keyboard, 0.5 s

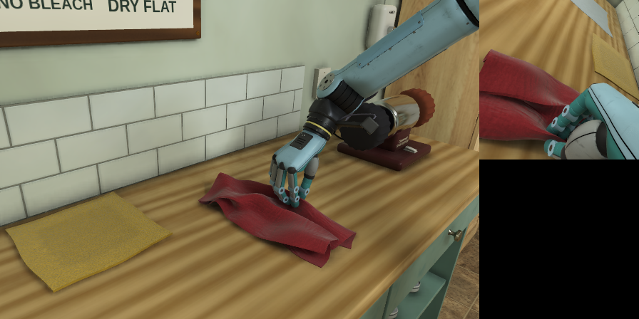R 128 367 667, 0 100 -1, -81 -1 -58, 4, tips 15 34 125, 21 52 126, 4 55 126, -12 56 122, -28 59 110. Camera 1285, 1 39 92, 100 -3 0

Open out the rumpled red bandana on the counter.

> x4 thumb 1 8 -2 index 0 -2 -1 middle 0 -4 -1 ring 0 -5 0 little 0 -8 -1
